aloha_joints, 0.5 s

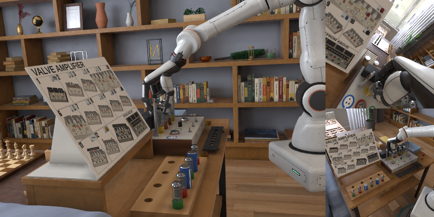R joints 19 -1 115 -17 34 4, 590 -180 929, 0 0 -100, 90 -44 0, 25, tips 22 41 177, 34 88 178, 9 87 178, -14 61 80, -31 60 72. Torso joints 377. Base. Camera 699 1028 1178, -10 -98 -20, -99 12 -6
[0.338, -0.017, 2.008, -0.296, 0.594, 0.066, 0.18, 0.022, 0.041, 0.177, 0.034, 0.088, 0.178, 0.009, 0.087, 0.178, -0.014, 0.061, 0.080, -0.031, 0.060, 0.072, 0.377, 0.000, 0.000, 0.000]

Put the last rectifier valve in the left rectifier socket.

[0.338, -0.013, 2.005, -0.297, 0.595, 0.067, 0.28, 0.022, 0.034, 0.177, 0.034, 0.096, 0.178, 0.009, 0.096, 0.178, -0.014, 0.060, 0.082, -0.031, 0.059, 0.074, 0.377, 0.000, 0.000, 0.000]
